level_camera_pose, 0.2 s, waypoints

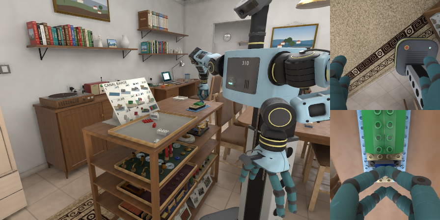R 322 352 1564, -1 100 0, -76 -1 65, 0, tips 18 -4 130, 19 5 130, -19 6 129, -19 -3 129. L 264 353 422, 0 100 0, -31 0 95, 112, tips 19 66 131, 19 -66 131, -19 -66 131, -19 66 131. Base. Camera 421, 0 27 96, 100 2 0
R581588641499600500424499565000t500500500i500500500m500500500r500500500 L566588356500600500469500595112t500500500i500500500m500500500r500500500 B500500500

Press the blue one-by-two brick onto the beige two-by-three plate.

R581592641500600499423501564001t500521487i500468477m500471481r500528480 B500500501
